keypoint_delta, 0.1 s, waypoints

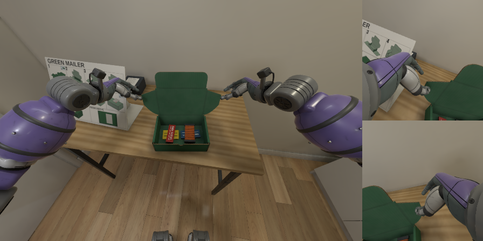R 182 307 406, -67 67 32, 43 0 90, 26, tips 15 18 124, 15 75 126, 6 43 74, -10 40 66. L -181 311 408, 67 67 31, 41 0 -91, 26, tips 15 -18 124, 15 -75 125, 6 -44 74, -10 -40 66. Base. Head 0 50. Camera 1308, 0 76 64, 100 0 0

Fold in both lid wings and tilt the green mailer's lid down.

R480515500502499505499499497t500501500m500500500r500500500 L515515501498500504502500496t500500500i500500499m500500500r500500501 B500500500 E503500
